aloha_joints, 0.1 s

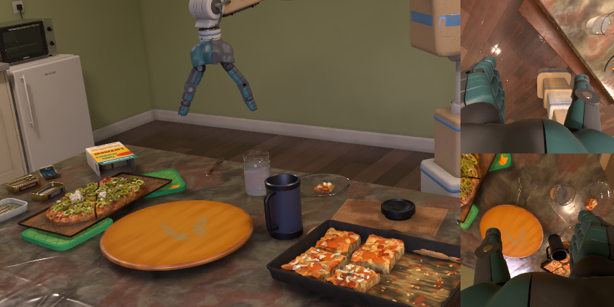R joints -9 90 44 -83 84 41, 227 -868 313, 0 0 -100, 0 100 0, 156, tips 0 -96 181, 43 93 184, 14 93 184, -14 93 184, -43 93 184. L joints 54 16 63 18 -115 99, 653 241 287, 0 0 -100, 0 -100 0, 156, tips 0 97 180, 43 -93 183, 14 -93 183, -14 -93 183, -43 -93 183. Torso joints 620. Camera 1952 -1022 728, -95 10 -31, 13 99 -9
[0.940, 0.275, 1.103, 0.318, -2.009, 1.733, 1.00, 0.000, 0.097, 0.180, 0.043, -0.093, 0.183, 0.014, -0.093, 0.183, -0.014, -0.093, 0.183, -0.043, -0.093, 0.183, -0.153, 1.576, 0.760, -1.455, 1.472, 0.709, 1.00, 0.000, -0.096, 0.181, 0.043, 0.093, 0.184, 0.014, 0.093, 0.184, -0.014, 0.093, 0.184, -0.043, 0.093, 0.184, 0.620]

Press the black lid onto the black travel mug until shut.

[0.942, 0.275, 1.102, 0.317, -2.011, 1.733, 1.00, 0.000, 0.097, 0.180, 0.043, -0.093, 0.183, 0.014, -0.093, 0.183, -0.014, -0.093, 0.183, -0.043, -0.093, 0.183, -0.141, 1.571, 0.754, -1.467, 1.479, 0.707, 1.00, 0.000, -0.096, 0.181, 0.043, 0.093, 0.184, 0.014, 0.093, 0.184, -0.014, 0.093, 0.184, -0.043, 0.093, 0.184, 0.620]
